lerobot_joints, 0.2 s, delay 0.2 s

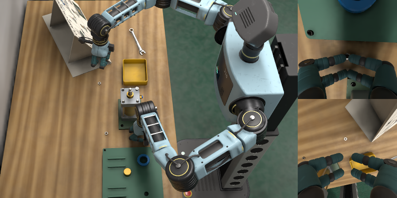R joints 96 34 -94 74 -85 90 -33, 567 -193 156, 0 0 -100, -30 -95 0, 14, tips 19 -15 109, 19 15 109, -19 15 109, -19 -15 109. L joints 76 34 -99 107 -106 78 78, 406 86 -3, 0 0 -100, 100 3 0, 3, tips 19 9 109, 19 -10 108, -19 -5 109, -19 7 109. Torso joints 745. Base. Camera 497 816 1447, -7 -54 -84, -100 6 5
{"right_j1.pos": 95.7, "right_j2.pos": 33.9, "right_j3.pos": -94.4, "right_j4.pos": 73.8, "right_j5.pos": -85.3, "right_j6.pos": 90.1, "right_j7.pos": -33.0, "right_grip.pos": 13, "right_thumb_x.pos": 18.5, "right_thumb_y.pos": -15.1, "right_thumb_z.pos": 109.1, "right_index_x.pos": 18.6, "right_index_y.pos": 15.3, "right_index_z.pos": 109.1, "right_middle_x.pos": -18.6, "right_middle_y.pos": 14.8, "right_middle_z.pos": 108.9, "right_ring_x.pos": -18.6, "right_ring_y.pos": -14.6, "right_ring_z.pos": 108.7, "left_j1.pos": 76.4, "left_j2.pos": 33.9, "left_j3.pos": -99.3, "left_j4.pos": 107.2, "left_j5.pos": -106.2, "left_j6.pos": 77.6, "left_j7.pos": 77.8, "left_grip.pos": 3, "left_thumb_x.pos": 18.6, "left_thumb_y.pos": 9.3, "left_thumb_z.pos": 108.6, "left_index_x.pos": 18.6, "left_index_y.pos": -10.1, "left_index_z.pos": 108.5, "left_middle_x.pos": -18.6, "left_middle_y.pos": -5.4, "left_middle_z.pos": 108.7, "left_ring_x.pos": -18.6, "left_ring_y.pos": 6.5, "left_ring_z.pos": 108.6, "t1.pos": 744.8, "forward.pos": 0.0, "left.pos": 0.0, "turn_left.pos": 0.0}

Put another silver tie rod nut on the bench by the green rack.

{"right_j1.pos": 98.5, "right_j2.pos": 35.0, "right_j3.pos": -92.8, "right_j4.pos": 84.1, "right_j5.pos": -83.5, "right_j6.pos": 92.7, "right_j7.pos": -23.6, "right_grip.pos": 13, "right_thumb_x.pos": 18.5, "right_thumb_y.pos": -15.7, "right_thumb_z.pos": 109.1, "right_index_x.pos": 18.6, "right_index_y.pos": 15.4, "right_index_z.pos": 109.1, "right_middle_x.pos": -18.6, "right_middle_y.pos": 14.6, "right_middle_z.pos": 108.7, "right_ring_x.pos": -18.6, "right_ring_y.pos": -14.4, "right_ring_z.pos": 108.7, "left_j1.pos": 76.5, "left_j2.pos": 34.2, "left_j3.pos": -99.2, "left_j4.pos": 107.5, "left_j5.pos": -106.0, "left_j6.pos": 77.6, "left_j7.pos": 77.6, "left_grip.pos": 15, "left_thumb_x.pos": 18.6, "left_thumb_y.pos": 18.2, "left_thumb_z.pos": 108.9, "left_index_x.pos": 18.6, "left_index_y.pos": -19.5, "left_index_z.pos": 108.7, "left_middle_x.pos": -18.6, "left_middle_y.pos": -16.8, "left_middle_z.pos": 109.0, "left_ring_x.pos": -18.6, "left_ring_y.pos": 16.9, "left_ring_z.pos": 108.8, "t1.pos": 744.8, "forward.pos": -0.1, "left.pos": -0.1, "turn_left.pos": 0.0}
